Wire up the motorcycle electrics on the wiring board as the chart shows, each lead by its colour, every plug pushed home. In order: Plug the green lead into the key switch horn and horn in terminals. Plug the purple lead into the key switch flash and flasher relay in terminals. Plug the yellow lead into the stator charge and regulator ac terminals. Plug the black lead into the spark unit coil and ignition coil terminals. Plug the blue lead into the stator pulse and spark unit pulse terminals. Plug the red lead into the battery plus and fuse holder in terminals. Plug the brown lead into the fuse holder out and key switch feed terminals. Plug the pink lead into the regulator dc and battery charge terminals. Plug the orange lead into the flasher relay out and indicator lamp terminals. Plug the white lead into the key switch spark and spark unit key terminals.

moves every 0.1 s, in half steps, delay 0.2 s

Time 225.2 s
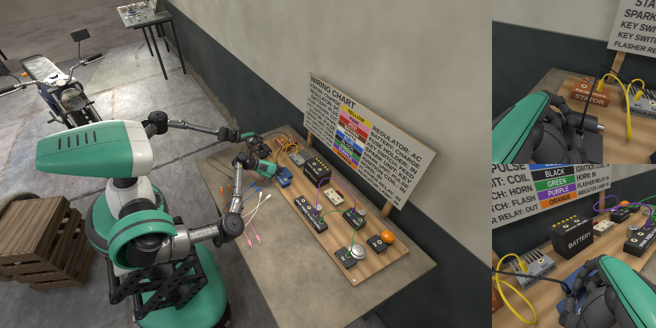C546 R516729468541571557583496444006t522531606i519561607m506545563r490542556l478542551e464703372 L497730506560572465445504416007t520469606i520440608m506455562r490457556l478458551e373680510

R472414472500498500500m500500506r500499505l500499504e520476479 L464406480504506501500m500501508r500502506l501502505
R477412454493494502500i499500500m500501504r500499505e526474466 L468412450511518505500m500500506r500501504l501501503
R487422432487488503500m500501503r500500504l500500502e531480446 L475430423519530507500m500500505r500500504l500500503
R501436413482482504500e535482424 L487456401524540511500r500500502l500500503
R510448401479478507500r500500502l501500502e530482411 L497476389530546512500r500500502l500500502
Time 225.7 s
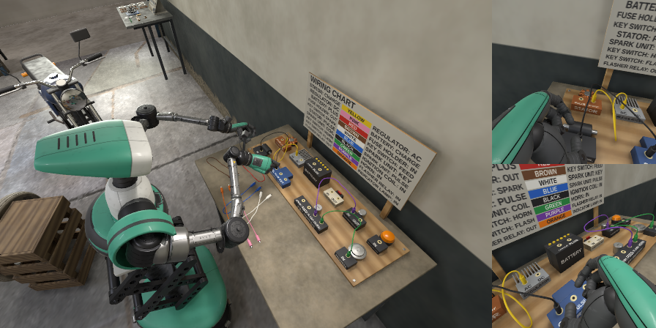C546 R510708457539573556585495448014t518526606i517567608m506544573r490540564l478540557e471699362 L488708498555575464437510423009t518470606i518436607m506457573r490459563l478460556e362670512

R516460396477476508500r500500501e524482403 L500490386532550513500r500500502
R518468395478476506500e518478401 L498492385532550513500r500500502l501500501
R518474395478476506500l500499501 L500498386532550513500r500501501
R520476394476476506500 L502500385532550513500
R522478394475474508500 L501506382530548512500
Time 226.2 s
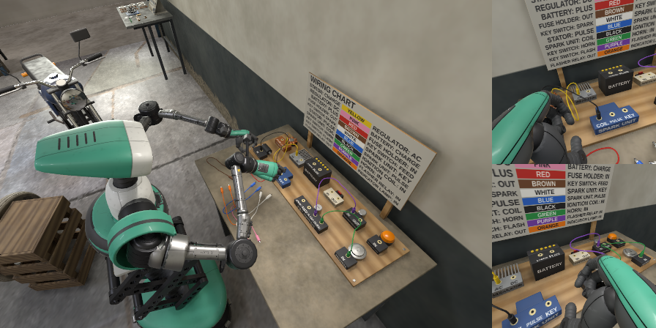C546 R513699431525584548594491467015t518526606i517567608m506544574r490540566l479539559e477695338 L487705470532589468410518459009t518470606i518436607m506457574r490459566l479461559e371665511

R522480396475474508500 L499510382530548512500e575474475
R522478396478474506500 L499522382530548512500
R522476394478476506500 L500530386530548512500
R520478394475476508500 L498548394528544512500
R519476398476476506500e475462423 L497554404527540509500
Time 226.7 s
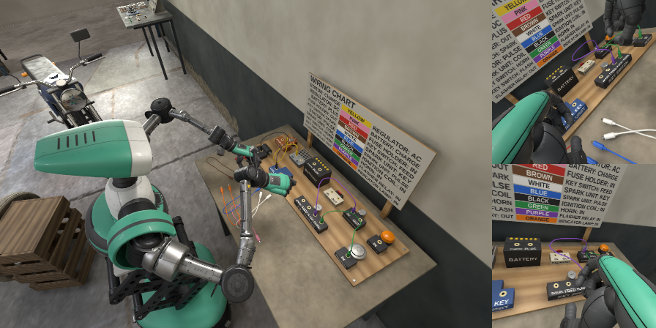C546 R518694404511594533599492491015t518526606i517567608m506544574r490540566l479539560e474688314 L486709441511598485401512505009t518470606i518436607m506457574r490460566l479461559e391660504

R519476399478474506500e472460428 L497552420521534508500e565498458
R520476404478476506500 L497544435517528507500
R517478415480480505500 L498530454514520504500
R515484429484482504500 L499524466510514503500
R510490447489486503500 L500514484
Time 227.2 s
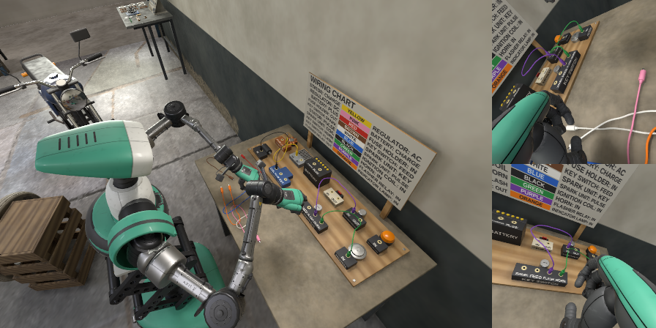C546 R522689381502599517599497511015t518526606i517567608m506544574r490540566l479539560e469681300 L486721423502600501405502532009t518470606i518436607m506457574r490460566l479461559e404660496

R508494463491492504500
R503498480
hold
hold
hold
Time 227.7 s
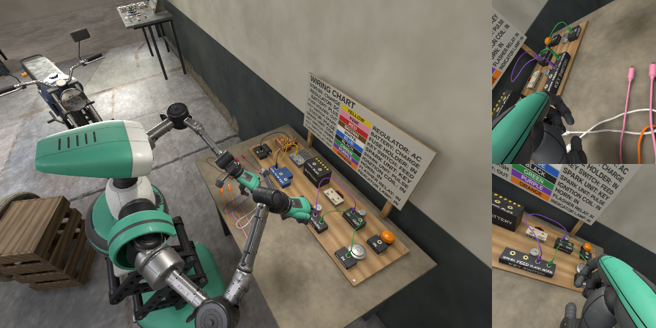C546 R524687370498600509598500520015t518526606i517567608m506544574r490540566l479539560e465677294 L486723420501600503407500536009t518470606i518436607m506457574r490460566l479461559e408661493

B502502500
B509510500
B518520500
B526528500
B530532500
B531533500
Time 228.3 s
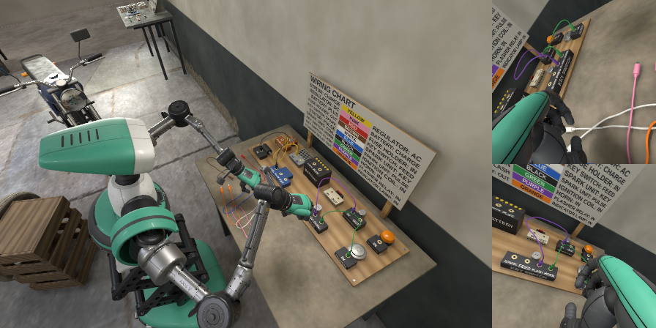C546 R527687378498600509598500519015t518526606i517567608m506544574r490540566l479539560e467677302 L488723429502600504407500536009t518470606i518436607m506457574r490460566l479461559e411661501

B527529500
B519521500
B509510500
hold
hold
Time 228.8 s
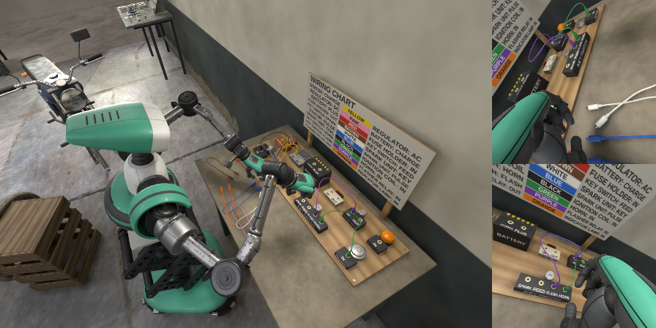C546 R532687396498600508598501519015t518526606i517567608m506544574r490540566l479539560e472677319 L493723446501600503407500536009t518470606i518436607m506457574r490460566l479461559e415661518

hold
hold
hold
hold
R499498498
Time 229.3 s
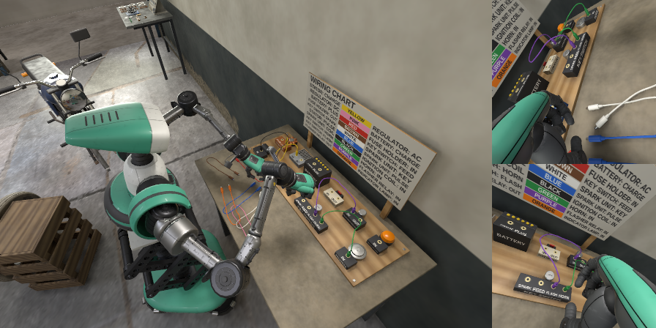C546 R532687395498600509598500519015t518526606i517567608m506544574r490540566l479539560e472677319 L493723446501600503407500536009t518470606i518436607m506457574r490460566l479461559e415661517

hold
hold
hold
L500516500500504500500
L501536498500506500500
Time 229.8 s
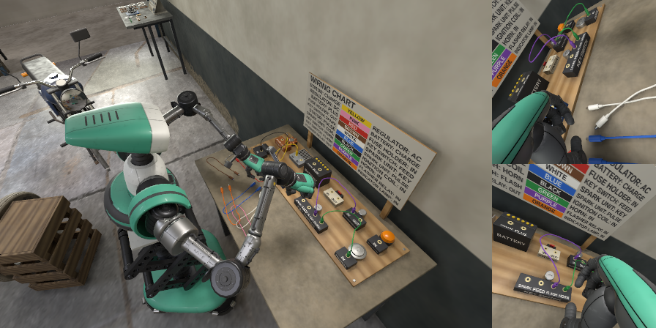C546 R532687395498600509598500519015t518526606i517567608m506544574r490540566l479539560e472677318 L493723445501600503407500536009t518470606i518436607m506457574r490460566l479461559e415661517

L501556496500510500500
L501564496500512500500
L501564498500510500500
L500554500500506500500e505522495
L500540500
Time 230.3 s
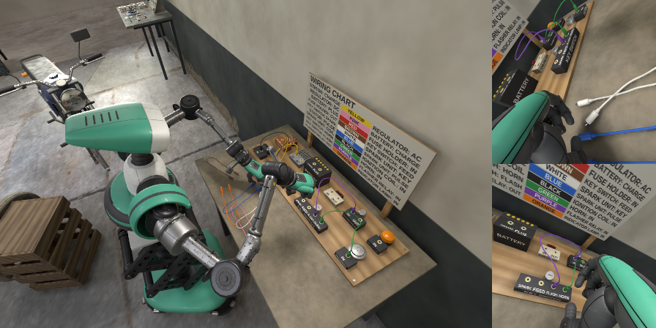C546 R532687395498600509598500519015t518526606i517567608m506544574r490540566l479539560e472677318 L493736445501600503410500543009t518470606i518436607m506457574r490460566l479461559e417668517

L500528500
L500520500
L502516501
Lt500500501
hold
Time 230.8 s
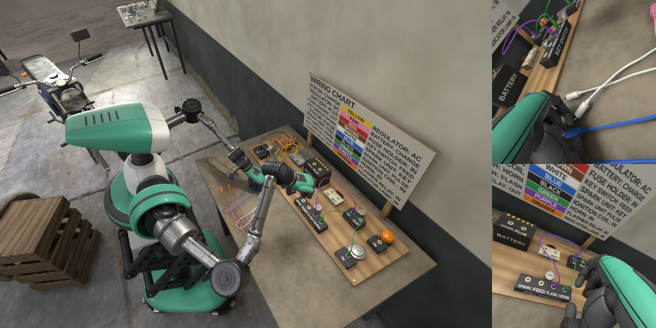C546 R531687395498600509598500519015t518526606i517567608m506544574r490540566l479539560e472677318 L493743444501600503410500544009t518470606i518436607m506457574r490460566l479461559e418671516

hold
Li499500501
Lt499500500
L500502500t499495500i500504501
hold
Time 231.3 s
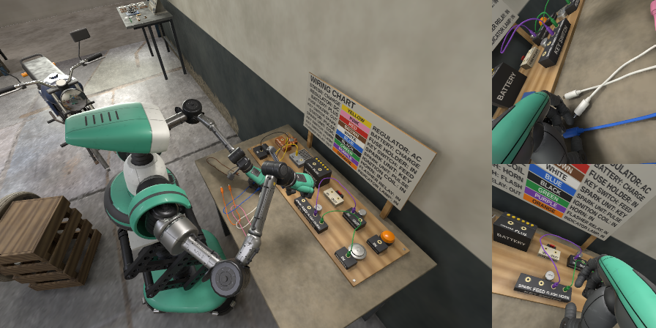C546 R531687395498600509598500519015t518526606i517567608m506544574r490540566l479539560e472677318 L493744445502600503410500544009t518470607i518436607m506457574r490460566l479461559e418671516

Lt500496500i500505501
Li500505500
Lt500503500i500501500
L498502501t501495496i501506496m500500499r500500499l500500499
Lt502487492i503512493m500500497r500500497l500500497
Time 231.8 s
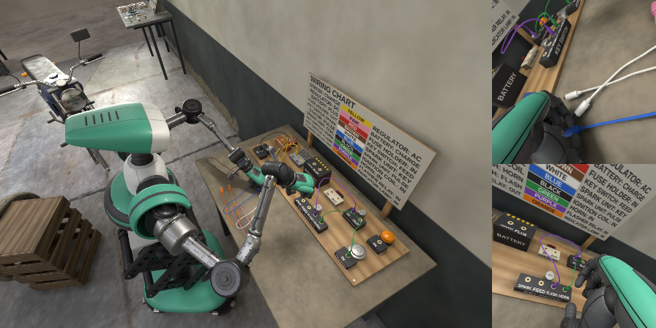C546 R531687395498600509598500519015t518526606i517567608m506544574r490540566l479539560e472677318 L494744444502600503410500544003t517467607i518441608m506457574r490460566l479461559e418671516

Lt502483490i503515490
Lt502485492m500500497r500500497l501500498
Lt502485493i501516491m500500497r500500497l501499498
Lt502485493m500500497l500499498
Lm500500497r500500497l500500498
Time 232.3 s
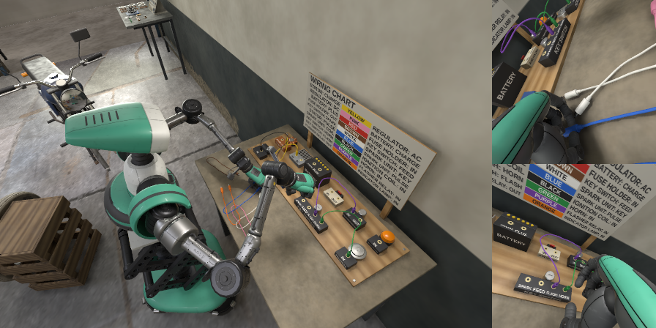C546 R531687395498600509598500519015t518526606i517567608m506544574r490540566l479539560e472677319 L493744445501600503410500544000t518463604i520443607m507457570r490460562l479460556e417671516

L500500500t502485492i504516490m500500497l500500498
Li504516489m500500497r500499497l500499498
L500492500
L500480500m500499498l500499498
L499464502501500498500m500499498r499499499
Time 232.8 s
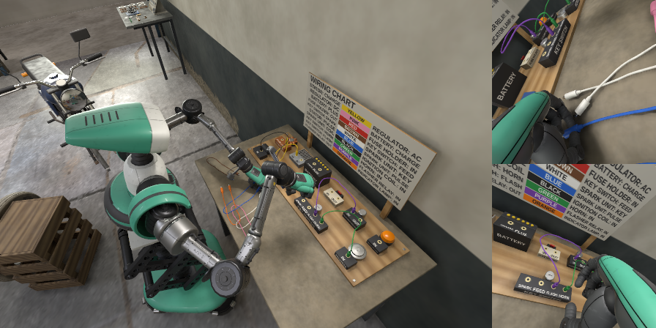C546 R531687395498600509598500519015t518526606i517567608m506544574r490540566l479539560e472677319 L493744445501600503410500544000t518464605i519443607m507457565r490460558l479459553e417671516

L499452502500502494500
L498442506502502484500
L495436509503504474500m500499499r500498499
L494430515503504468500e463480529
L493430519504504464500
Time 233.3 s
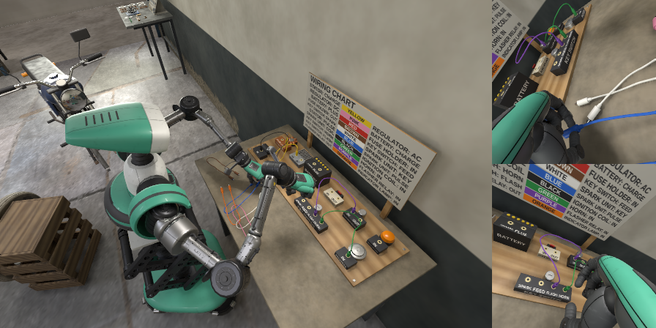C546 R532687395498600509598500519015t518526606i517567608m506544574r490540566l479539560e472677318 L493731446512599505411508546000t518464605i519443607m507455563r490458556l478458551e413667519

L495432519504504464500
L496434515504504464500
L498434516504504464500
L497434518504504462500
L497436520504504462500e459506522
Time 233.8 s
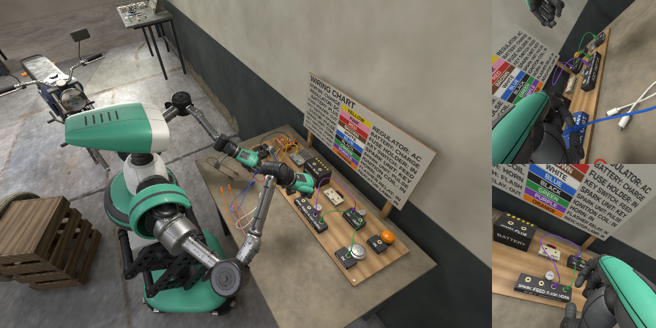C546 R531687395498600509598500519015t518526606i517567608m506544574r490540566l479539560e472677318 L493715450540592507419532549000t518464605i519443607m507455562r490457556l478458551e405665526

L495438517506506464500
L496438515506506464500
L496438515504504464500
L497438518504504464500
L497436518503504466500
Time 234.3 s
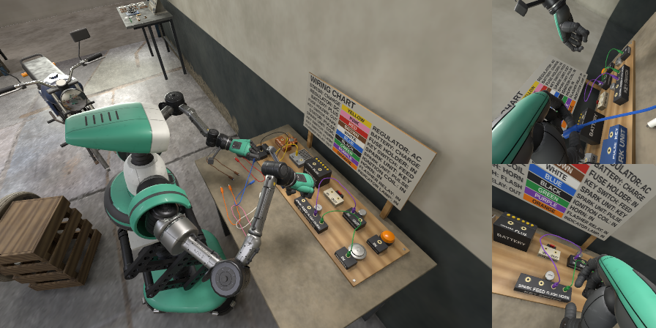C546 R532687395498600509598500519015t518526606i517567608m506544574r490540566l479539560e472677318 L493697454569572508437555554000t518464605i519443607m507455562r490457556l478458551e393668532

L500436516503504466500
L500436515503504466500e473514509
L500438516503504466500i504517488e476512506
L497436518503504468500
L497436518504504468500
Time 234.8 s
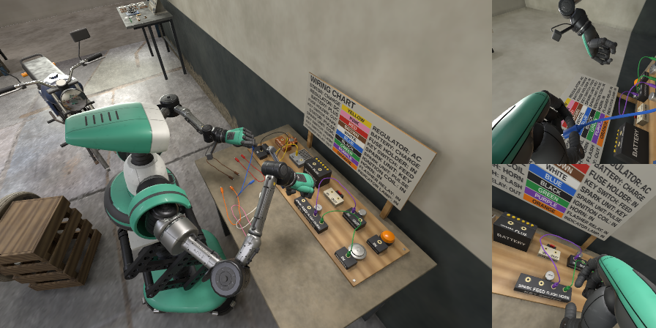C546 R532687395498600509598500519015t518526606i517567608m506544574r490540566l479539560e472677318 L494679459588547507458569558000t518464605i519443607m507455562r490457556l478458551e385672534

L497436518504504468500
L500436516503504468500
L500436515503504468500
L500434515503504466500
L500436516503504468500e499526496
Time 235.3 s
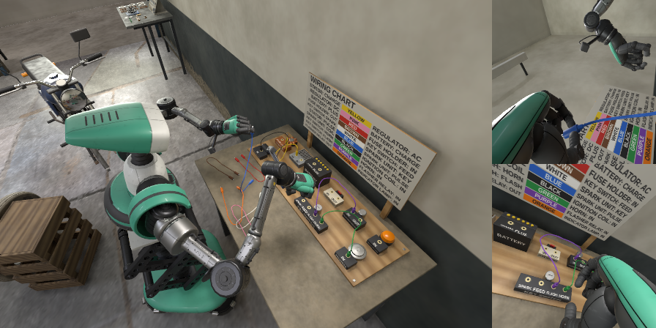C546 R531687395498600509598500519015t518526606i517567608m506544574r490540566l479539560e472677318 L494664463597524505478576562000t518464605i519443607m507455562r490457556l478458551e381676535

L500448515503502472500e501522496
L500460508502502478500t501485493
L499478502
hold
L500496500501500498500
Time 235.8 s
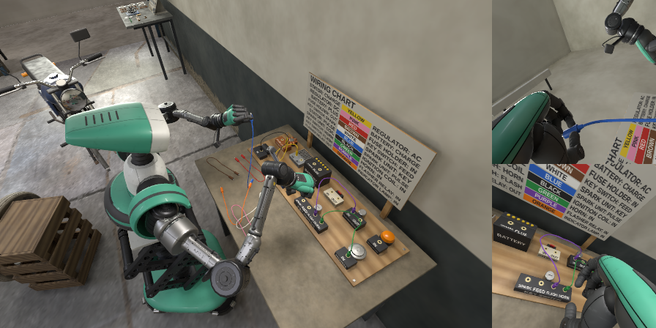C546 R531687395498600509598500519015t518526606i517567608m506544574r490540566l479539560e472677318 L494650466600501503498577564000t518464605i519443607m507455562r490457556l478458551e381683534

hold
hold
hold
hold
hold
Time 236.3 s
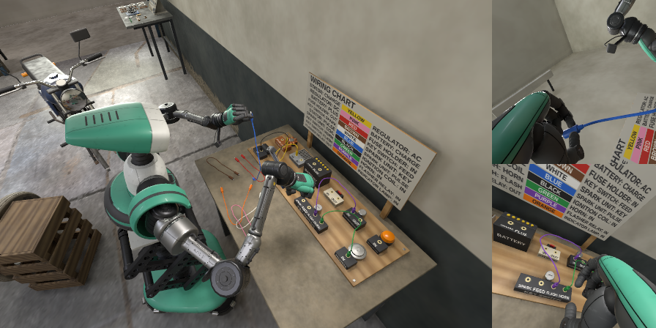C546 R531687395498600509598500519015t518526606i517567608m506544574r490540566l479539560e472677318 L494649466600500503498577564000t517464605i519443607m507455562r490457556l478458551e381683534

hold
hold
hold
hold
Rt500501500i500499500 L498490499
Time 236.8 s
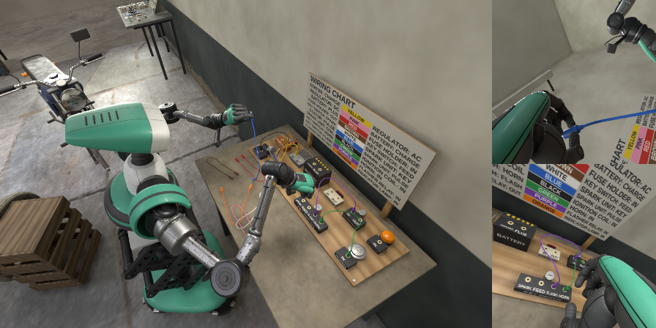C546 R531687395498600509598500519015t518526606i517567608m506544574r490540566l479539560e472677319 L494649466600500503498577564000t517464605i519443607m507455562r490457556l478458551e381683534

Rt500505499i501496499m500500499r500500499l500501499 L498478499
Rt500502499i500499499m500499500r499500500 L499464498
Rt500505498i501496498m500500499r500500498l500500499 L499452498
Rt500499501i500501501m500500501r500500501l501500501 L499440498
Rr500500501 L499430498
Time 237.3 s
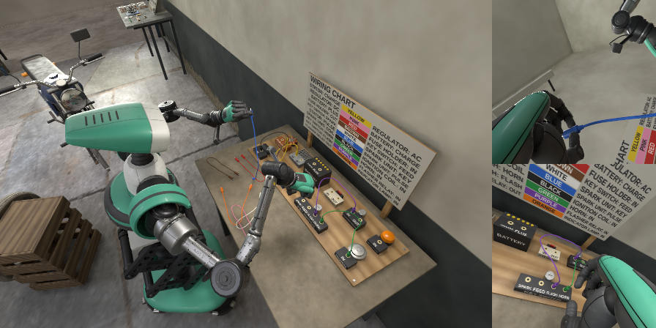C546 R531687395498600509598500519010t518529606i518565607m506543574r490540566l478540559e472677319 L494644465600500503498577564000t517464606i519444607m507455562r490457556l478458551e382681534

Rt500498501 L499426498e508442502
L500424500
L499424502
R498500501 L500424500
R486502513508500502500 L498424499
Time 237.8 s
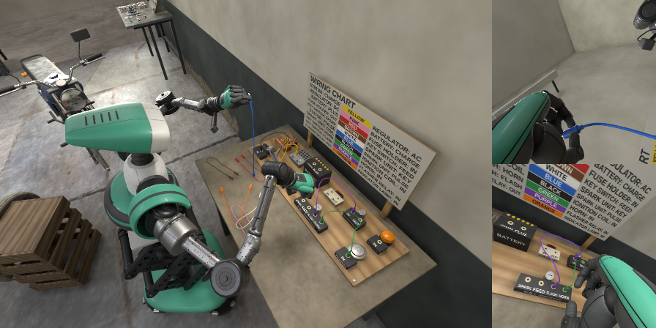C546 R531687395498600509598500519011t518529606i518566608m506544574r490540566l479539560e472677319 L494627465600500503498577564000t517464606i519443607m507455562r490457556l478458551e384668535

R474504528515498504500 L498426499
R456504548526496505500 L498426499
R443504563531494506500 L499426502e497442487
R433510571537494510500 L499426502i504517487
R428512574539494510500 L498424501
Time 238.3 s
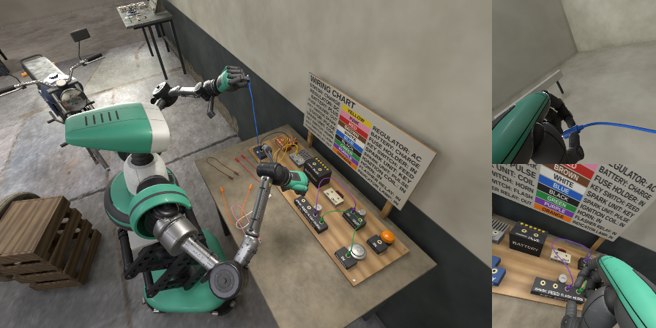C546 R523688404494597524598500522011t518529606i518566608m506544574r490540566l479539560e471678317 L494606465600500503498577564000t517464605i519443607m507455562r490457556l478458551e385652532

R426512575541494511500 L498432499
R427508578541494509500 L498436499
R429508578541494509500 L498452499
R432512577539494509500 L498464499
R446516570529496508500
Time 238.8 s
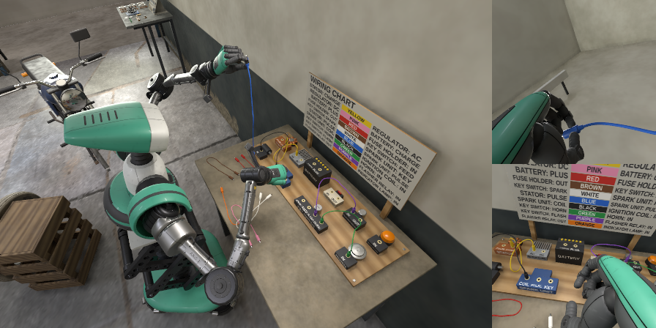C546 R505690425485582554596500527011t518529606i518566608m506544574r490540566l479539560e467682314 L494590465600500503498577564000t517464605i519443607m507455562r490457556l478458551e384640529

R463518560517498505500 L500492500
R479516548 L500500500
R487512534
R493504517
Lt502486493i504517486
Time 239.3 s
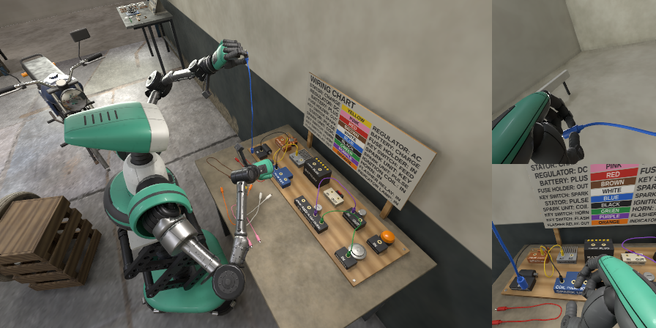C546 R496693438481573565596500528011t518529606i518566608m506544574r490540566l479539560e470689319 L494588465600500503498577564000t517464605i519443607m507455562r490457556l478458551e384638528

R500500500
R500500500
hold
hold
hold
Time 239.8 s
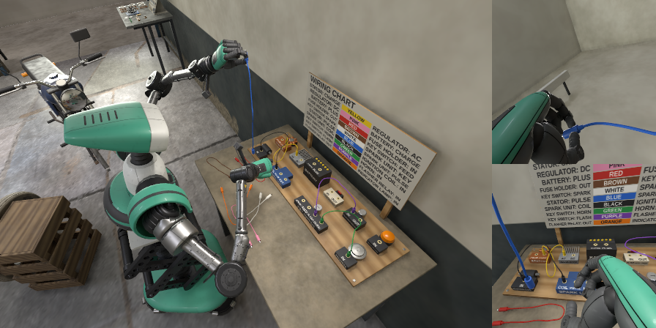C546 R495694440481573565596500528011t518529606i518566608m506544574r490540566l479539560e471691322 L494588465600500503498577564000t517464605i519443607m507455562r490457556l478458551e384639528

hold
hold
hold
hold
hold
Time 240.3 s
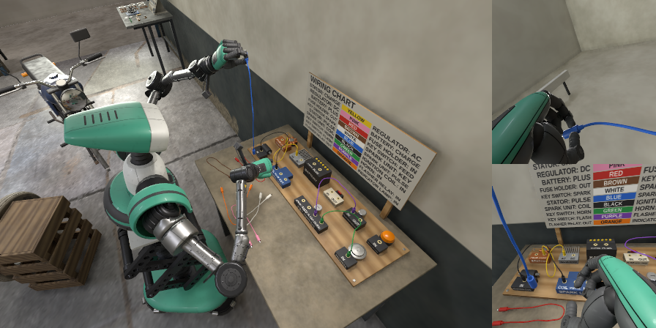C546 R495694440481573565596500528011t518529606i518566608m506544574r490540566l479539560e471691322 L494588465600500503498577564000t517464605i519443607m507455562r490457556l478458551e384639528

hold
hold
hold
hold
hold
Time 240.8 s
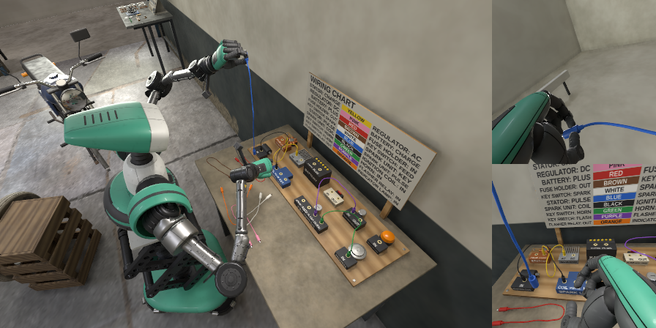C546 R495694440481573565596500528011t518529606i518566608m506544574r490540566l479539560e471691322 L494588465600500503498577564000t517464605i519443607m507455562r490457556l478458551e384639528

hold
hold
hold
hold
hold
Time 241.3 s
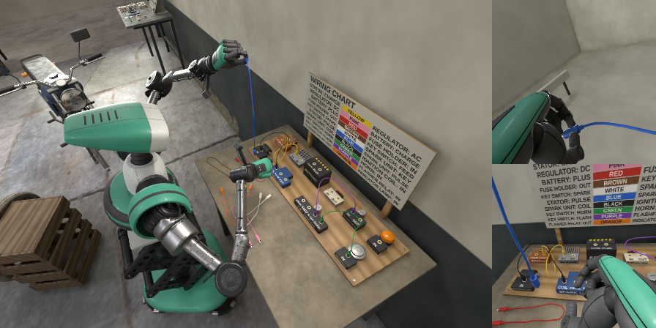C546 R495694440481573565596500528011t518529606i518566608m506544574r490540566l479539560e471691322 L494588465600500503498577564000t517464605i519443607m507455562r490457556l478458551e384639528

hold
hold
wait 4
Lt502486494
hold
hold
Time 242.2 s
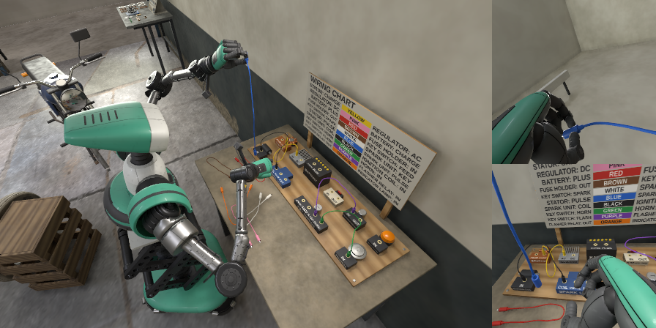C546 R495694440481573565596500528011t518529606i518566608m506544574r490540566l479539560e471691322 L494588465600500503498577564000t517464605i519443607m507455562r490457556l478458551e384639528

hold
hold
hold
hold
hold
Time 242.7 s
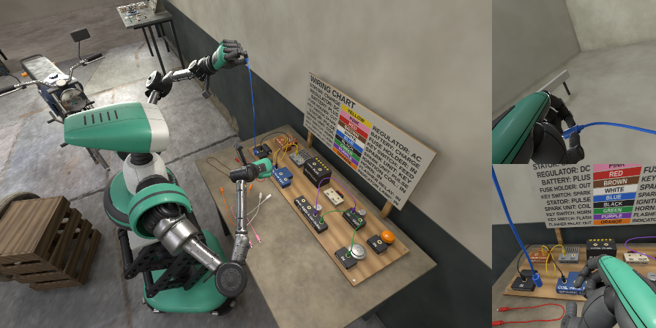C546 R495694440481573565596500528011t518529606i518566608m506544574r490540566l479539560e471691322 L494588465600500503498577564000t518464606i519444607m507455562r490457556l478458551e384639528

hold
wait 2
R497498520504500499500
R495498540509500498500e518518532
R495496559511500497500
R493496562509500496500
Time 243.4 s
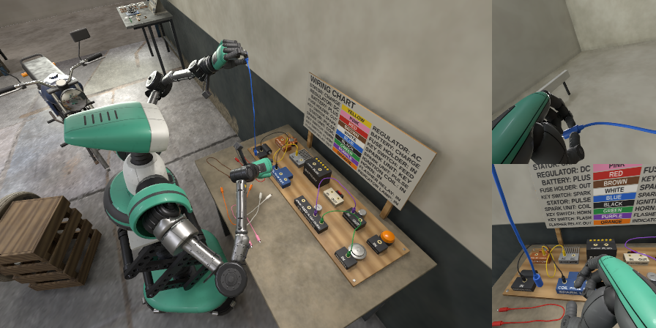C546 R495693442481572567596499528011t518529606i518566608m506544574r490540566l479539560e472693325 L493587465600500503498577564000t518464606i519444607m507455562r490457556l478458551e384639528

R490494559507500498500
R487496548504500499500
R489496534502500499500
R494496523
R497498512
